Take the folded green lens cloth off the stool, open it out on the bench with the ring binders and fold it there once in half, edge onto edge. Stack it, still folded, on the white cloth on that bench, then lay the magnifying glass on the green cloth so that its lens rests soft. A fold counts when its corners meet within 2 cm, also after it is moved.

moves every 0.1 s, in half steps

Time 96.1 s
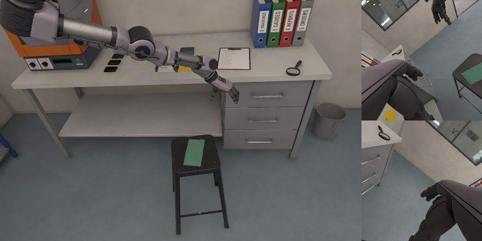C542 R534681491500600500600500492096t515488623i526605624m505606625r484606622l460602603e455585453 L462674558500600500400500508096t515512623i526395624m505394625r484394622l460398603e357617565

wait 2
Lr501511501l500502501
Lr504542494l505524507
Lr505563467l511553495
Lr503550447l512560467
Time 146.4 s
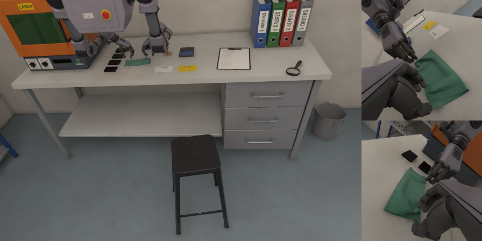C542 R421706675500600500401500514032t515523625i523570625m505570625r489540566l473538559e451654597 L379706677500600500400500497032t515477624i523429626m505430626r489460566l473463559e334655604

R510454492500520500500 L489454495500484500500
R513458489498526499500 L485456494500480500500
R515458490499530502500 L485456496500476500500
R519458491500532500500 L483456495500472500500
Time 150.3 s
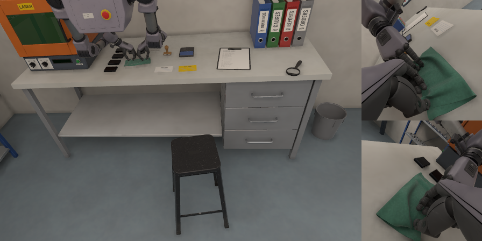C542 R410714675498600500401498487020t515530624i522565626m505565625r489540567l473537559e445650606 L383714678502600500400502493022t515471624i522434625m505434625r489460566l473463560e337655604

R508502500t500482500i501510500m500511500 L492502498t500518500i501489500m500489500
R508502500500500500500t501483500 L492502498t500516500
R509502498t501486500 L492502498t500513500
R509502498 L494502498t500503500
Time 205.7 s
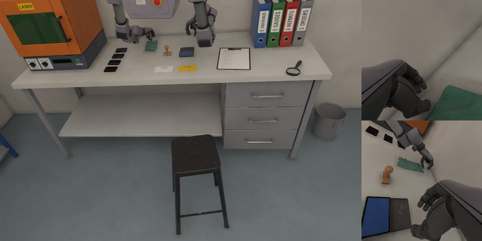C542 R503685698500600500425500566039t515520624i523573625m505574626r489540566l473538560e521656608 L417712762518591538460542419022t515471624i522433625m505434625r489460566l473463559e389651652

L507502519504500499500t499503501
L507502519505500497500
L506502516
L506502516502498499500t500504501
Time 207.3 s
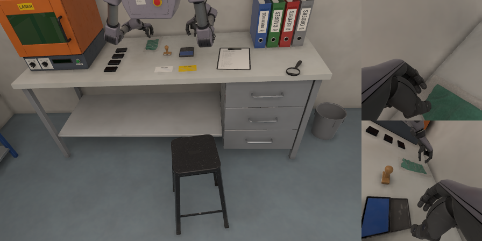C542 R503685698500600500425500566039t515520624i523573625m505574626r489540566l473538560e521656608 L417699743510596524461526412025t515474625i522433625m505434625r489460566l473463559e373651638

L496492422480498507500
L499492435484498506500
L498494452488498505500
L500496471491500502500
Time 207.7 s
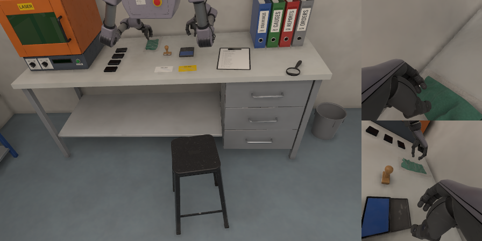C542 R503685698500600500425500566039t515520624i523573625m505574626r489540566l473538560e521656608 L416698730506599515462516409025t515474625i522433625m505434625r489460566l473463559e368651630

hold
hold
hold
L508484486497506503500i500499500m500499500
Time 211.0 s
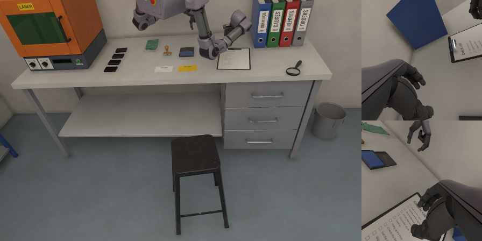C542 R566685651500600500484500599039t515520624i523573625m505574626r489540566l473538560e524656571 L516680715500600500405500469046t515484625i523423626m505422625r489460566l473463559e415649684

L501500498 B510494415
B510494414
B510493411
B510493410
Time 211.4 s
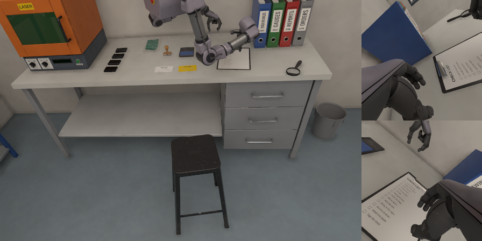C542 R580685624500600500509500600039t515520624i523573625m505574626r489540566l473538560e519656557 L547680698500600500400500494046t515484625i523423626m505422625r489460566l473463559e441649694

B510493411
B510494412
B510494412
B510494414
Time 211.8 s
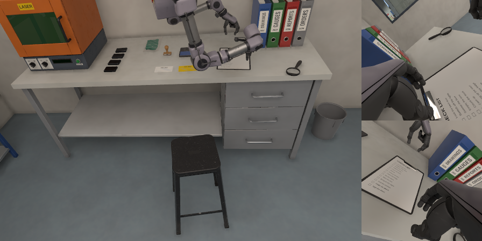C542 R586685594500600500535500594039t515520624i523573625m505574626r489540566l473538560e510656545 L574680674500600500402500520046t515484625i523423626m505422625r489460566l473463559e471650697

B509494416
B509494418
B509494421
B509494423
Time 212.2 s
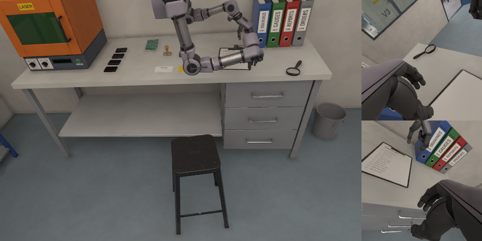C542 R585685565500600500556500583039t515520624i523573625m505574626r489540566l473538560e499656536 L592680646500600500410500543046t515484625i523423626m505422625r489460566l473463559e498650693

B508495426
B508495428
B508495433
B507495438
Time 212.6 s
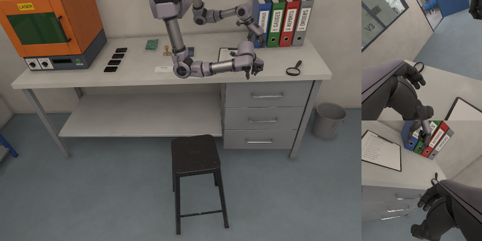C542 R578685542500600500572500570039t515520624i523573625m505574626r489540566l473538560e488656530 L602680619500600500420500560046t515484625i523423626m505422625r489460566l473463559e520650685

B507496442
B506497446
B505497452
B505497457
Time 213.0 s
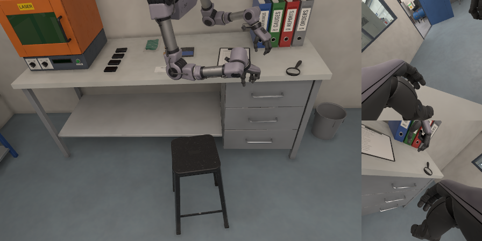C542 R570685526500600500582500558039t515520624i523573625m505574626r489540566l473538560e479656528 L606680599500600500431500572046t515484625i523423626m505422625r489460566l473463559e535649675

B505497461
B504498467
B503498473
L499500502 B502499479
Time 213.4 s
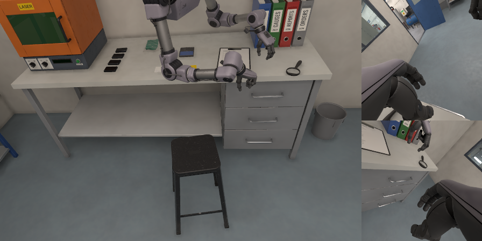C542 R564685516500600500587500550039t515520624i523573625m505574626r489540566l473538560e473656527 L606680586500600500438500578046t515484625i523423626m505422625r489460566l473463559e544649668

B502499485
B501499490
hold
hold
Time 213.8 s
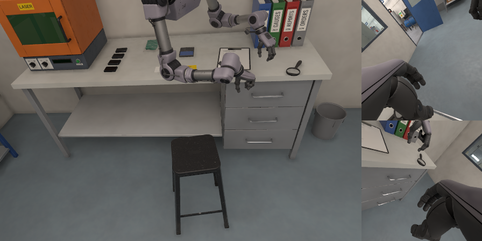C542 R562685514500600500588500548039t515520624i523573625m505574626r489540566l473538560e471656527 L606680582500600500439500580046t515484625i523423626m505422625r489460566l473463559e547649665

hold
hold
hold
L523502508501496498500
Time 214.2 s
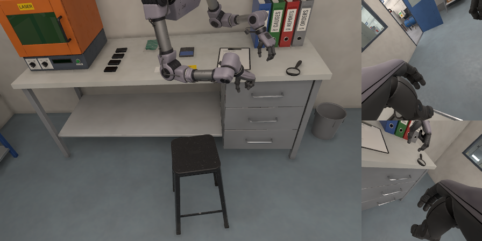C542 R563685514500600500588500548039t515520624i523573625m505574626r489540566l473538560e471656527 L607680583500600500439500579046t515484625i523423626m505422625r489460566l473463559e546649666

L547506519503494497500
L573508528505490497500
L589510532505486495500
L602512538506484493500
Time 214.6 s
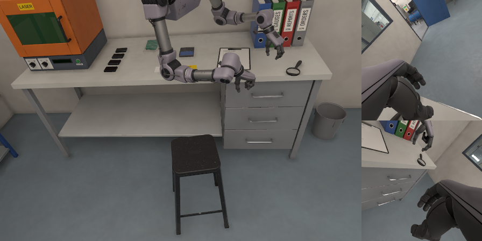C542 R563685514500600500588500548039t515520624i523573625m505574626r489540566l473538560e471656527 L623682589502600504433499574046t515484625i523423626m505422625r489460566l473463559e554646667

L603514540506486493500
L605514541506486493500
L609514542506484493500
L606514539506484491500
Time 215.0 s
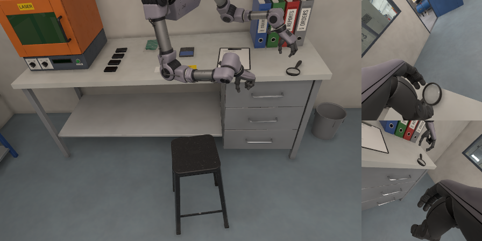C542 R563685514500600500588500548039t515520624i523573625m505574626r489540566l473538560e471656527 L645685598505600508425499566046t515484625i523423626m505422625r489460566l473463559e564642665

L604516538506484491500
L591526533504488493500
L575536528503492495500
L560548522
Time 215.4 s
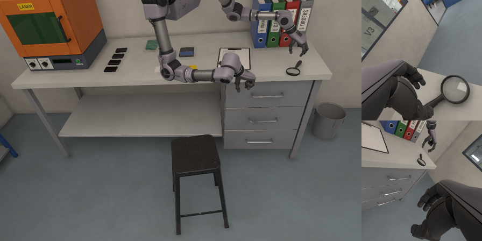C542 R563685514500600500588500548039t515520624i523573625m505574626r489540566l473538560e471656527 L664691605508599511420500560046t515484625i523423626m505422625r489460566l473463559e573639659

L549554517
L538554514501498498500
L528544510
L515528504
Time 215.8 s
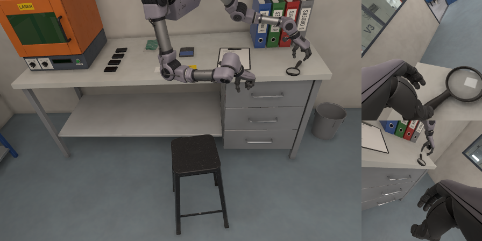C542 R563685514500600500588500548039t515520624i523573625m505574626r489540566l473538560e471656527 L671701608508599512420500559046t515484625i523423626m505422625r489460566l473463559e578637652

hold
hold
hold
L497516503500502500500
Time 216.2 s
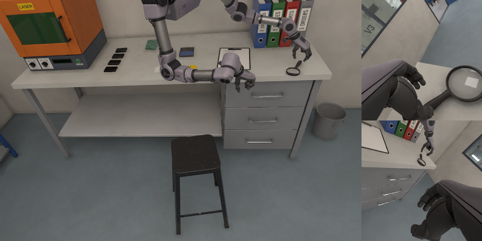C542 R563685514500600500588500548039t515520624i523573626m505574626r489540566l473538560e471656527 L672702608509599512420500560046t515484625i523423626m505422625r489460566l473463559e578637651

L494530507
L492534506
L495530503
L498528501
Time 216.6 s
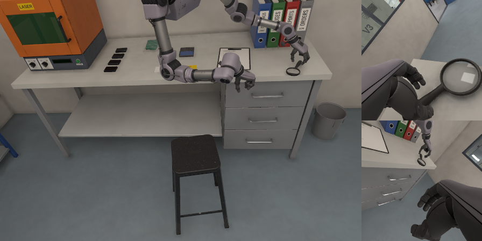C542 R563685514500600500588500548039t515520624i523573625m505574626r489540566l473538560e471656527 L670709609509599512420500560046t515484625i523423626m505422625r489460566l473463559e578637650

L498526499
L500524500
L500520500
L500514500
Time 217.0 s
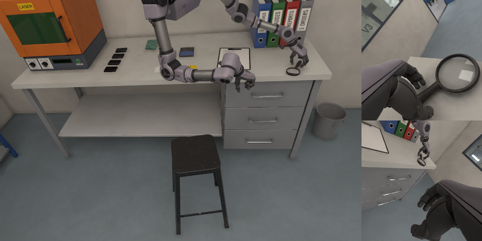C542 R563685514500600500588500548039t515520624i523573625m505574626r489540566l473538560e471656527 L670714609509599512420500560046t515484625i523423626m505422625r489460566l473463559e579637647

hold
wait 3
Lt500496500i500502500m500502500
Lt500493500i500505500m500505500
Li500505500m500505500
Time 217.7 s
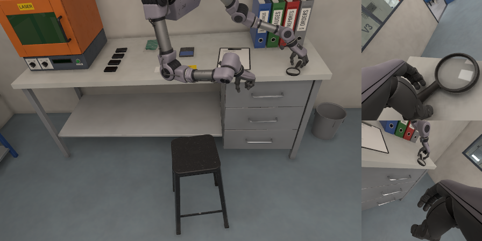C542 R563685514500600500588500548039t515520624i523573625m505574626r489540566l473538560e471656527 L670714609509599512420500560041t515481625i523425626m505424625r489460566l473463559e579637647

Lt500494500i499505500m500505500
Lt500495500i499505500m500505500
Lt500495500i499506500m500505500
Lt500495500i499506500m500505500
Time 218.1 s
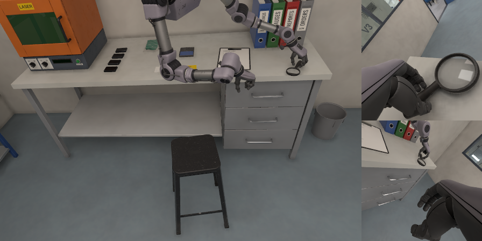C542 R563685514500600500588500548039t515520624i523573625m505574626r489540566l473538560e471656527 L670714609509599512420500560027t515474625i522432626m505431625r489460566l473463559e579637647

Lt500494500i499506500m500505500
Lt500495500i499506500m500505500
Lt500494500i499506500m500505500
Lt500499500i500501500m500503500
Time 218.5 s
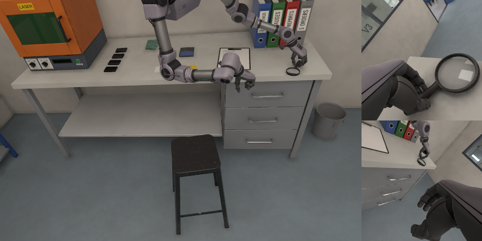C542 R563685514500600500588500548039t515520624i523573625m505574626r489540566l473538560e471656527 L670714609509599512420500560017t515470626i522438626m505436626r489460566l473463559e579637647

L500500500t501486495i499507497m500505497r500500499l500500499
Lt503473489i499513495m500510495r500500497l500500498
Lt504465484i499518493m500515493l500500497
Lm500515493r500500497
Lm500516493r500500497l500500498
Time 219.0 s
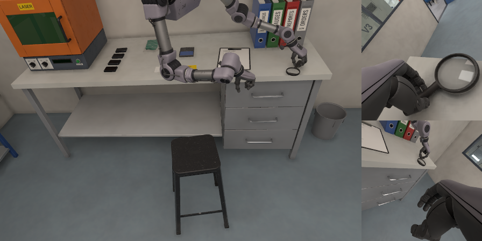C542 R563685514500600500588500548039t515520624i523573625m505574626r489540566l473538560e471656527 L670714609509599512420500560014t514467624i522438625m505437625r489460563l473463556e579637647

Ll500500498
Lr500500497l500500498
hold
Lr500499497l500499498
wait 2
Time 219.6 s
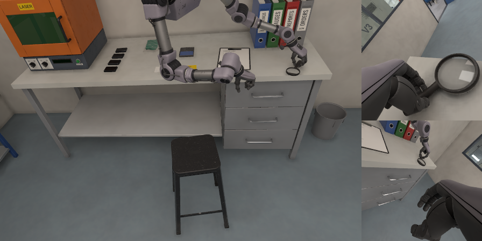C542 R563685514500600500588500548039t515520624i523573625m505574626r489540566l473538560e471656527 L670714609509599512420500560014t514467624i522438625m505437625r488459557l473462553e579637647

Lt505468485r500499498l500499499
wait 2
Lr500499500l500499499
L500496500
L500482500
L500466500
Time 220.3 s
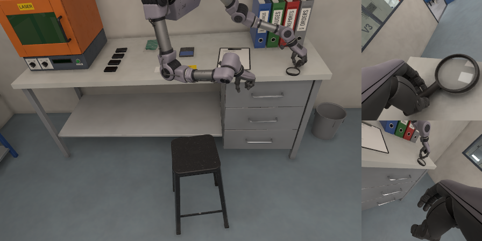C542 R563685514500600500588500548039t515520624i523573625m505574626r489540566l473538560e471656527 L670712609509599512420500560014t514467624i522438626m505437625r488457556l472460551e578637648

L498452499
L492442498500502500500
L479434492500506500500
L462430488499508502500
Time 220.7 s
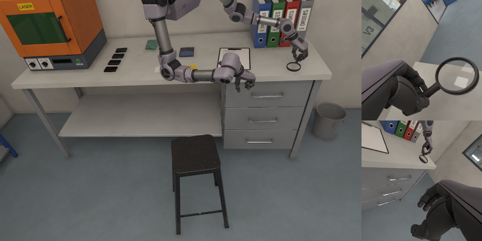C542 R563685514500600500588500548039t515520624i523573625m505574626r489540566l473538560e471656527 L668701608510599512421501562013t514466624i522438626m505437625r488457556l472460551e576638654

L447426482499510502500
L435424479500512500500
L420432472499514502500
L411450470499516502500t506469486i498519493
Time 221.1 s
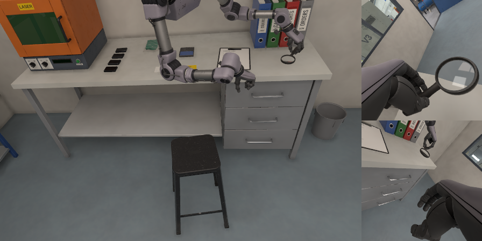C542 R563685514500600500588500548039t515520624i523573625m505574626r489540566l473538560e471656527 L655686604511599511426500568013t515466624i522438626m505437625r488457556l472460551e570639664

L402470465499518502500
L398486464499518502500
L396492464499518502500
L402494465499518502500
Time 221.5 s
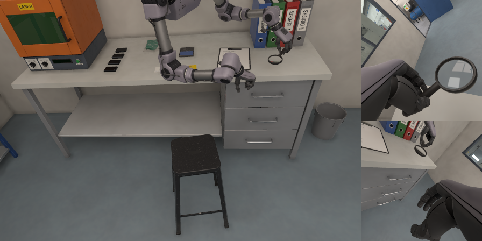C542 R562685514500600500588500548039t515520624i523573625m505574626r489540566l473538560e471656527 L634681596513599510436500576013t516466624i522438626m505438625r488457556l472460551e560642670

L413494470499518502500
L430496475499514502500
L459498485
hold
